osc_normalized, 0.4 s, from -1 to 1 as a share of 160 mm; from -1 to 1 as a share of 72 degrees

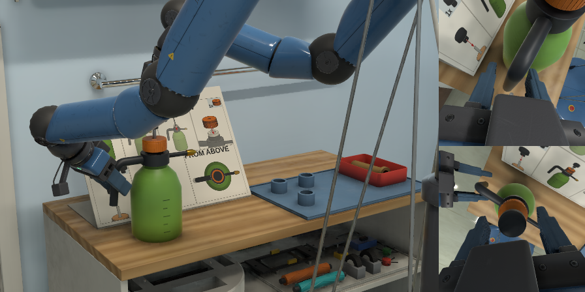R 584 104 263, 23 15 -96, 53 -85 0, 70. L 602 193 129, 15 -69 -71, -98 -18 -3, 44. Base. Camera -645 895 594, 76 -60 -26, -62 -78 -1

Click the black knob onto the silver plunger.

[-0.030, -0.017, 0.173, 0.002, -0.004, 0.000, -0.49, -0.038, 0.184, 0.188, 0.000, 0.000, 0.000, 0.06, 0.000, 0.000, 0.000]
